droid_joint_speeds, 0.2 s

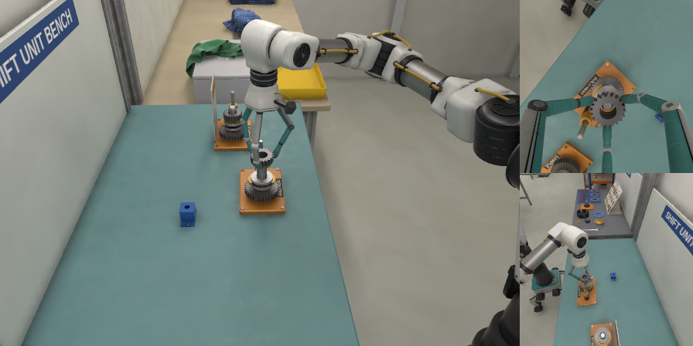R joints 77 87 -55 119 97 -106 32, 435 -495 141, 0 -1 -100, 100 0 0, 51, tips 0 -29 198, 28 17 199, -28 18 199. Torso joints 306. Base. Camera 646 290 723, -20 -76 -62, -97 25 0

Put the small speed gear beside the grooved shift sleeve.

[-0.07, 0.02, -0.04, 0.01, -0.05, 0.10, -0.01, 0.80, 0.000, 0.000, 0.000, 0.000, 0.000, 0.000, 0.000, 0.000, 0.000, 0.000, 0.000, 0.000, 0.00]
